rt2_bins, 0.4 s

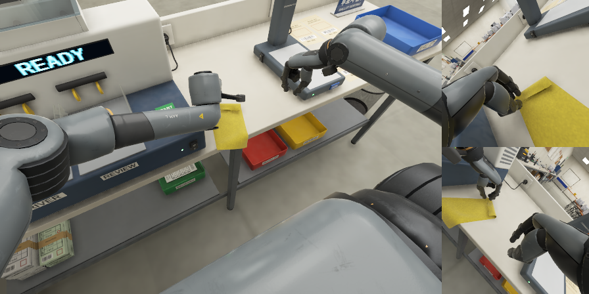R 468 -467 917, -1 0 -100, 97 26 -1, 4, tips 17 32 124, 25 61 125, 6 44 75, -13 40 67. L 590 -266 839, 11 -7 -99, -87 47 -13, 8, tips 17 -35 123, 25 -59 124, 6 -60 124, -13 -40 66. Head -28 56. Camera 113 -33 1364, 49 -26 -83, -47 -88 0

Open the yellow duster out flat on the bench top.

0 128 128 128 128 128 128 245 128 128 128 128 128 128 128 128 128 128 128 128 128 128 119 126 125 128 220 128 128 128 128 128 128 128 128 128 128 128 128 128 128
